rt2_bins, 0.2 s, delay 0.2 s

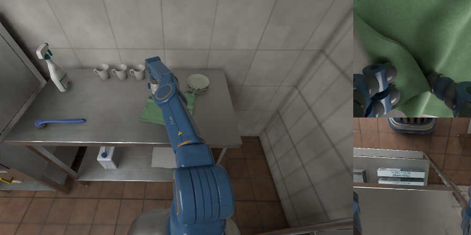R 379 11 1101, 0 0 -100, 0 100 0, 115, tips 0 -72 116, 15 70 117, -15 70 117. L -144 788 931, 0 0 -100, 14 -99 0, 30, tips 0 27 116, 15 -25 117, -15 -25 117. Camera -21 75 1638, -1 62 -79, 100 1 0

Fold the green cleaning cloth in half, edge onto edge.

0 128 128 128 128 128 128 0 128 128 128 128 128 128 128 128 128 128 132 130 133 130 128 208 128 125 128 128 130 128 128 130 128
